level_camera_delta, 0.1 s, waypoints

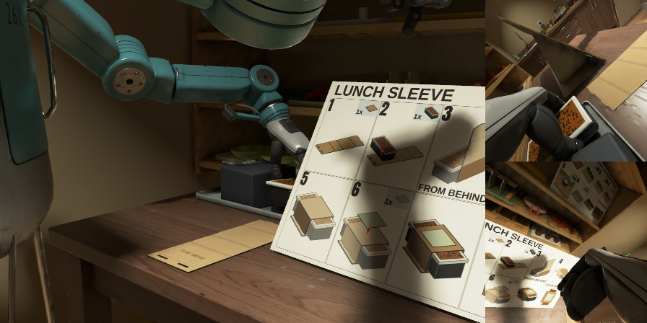R 192 -31 650, 0 100 0, 98 0 22, 0, tips 21 44 80, 17 47 124, 6 44 74. L 95 258 1054, 0 100 0, -70 0 72, 56, tips 16 -14 124, 21 -84 125, 4 -85 125. Base. Camera 310, 0 19 98, 100 1 0

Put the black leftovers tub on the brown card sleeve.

R499465499500500500500t500500500i500500500m500500500 L500463500500500500485t503463490i499527495m500516497 B500500500
